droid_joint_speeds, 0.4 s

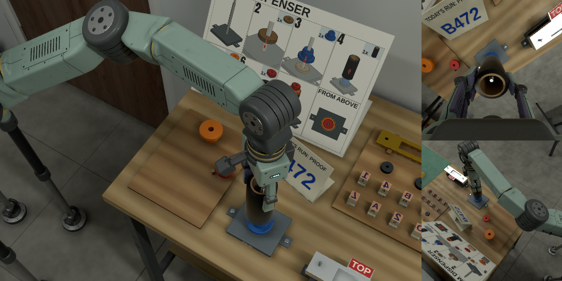R joints -20 116 98 56 64 98 114, 848 -102 176, 0 0 -100, 50 -87 0, 56. Torso joints 583. Camera 871 -544 1005, -14 54 -83, 98 19 -4

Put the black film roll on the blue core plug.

[-0.02, -0.02, 0.01, 0.04, 0.01, -0.03, -0.02, 0.61, 0.000]
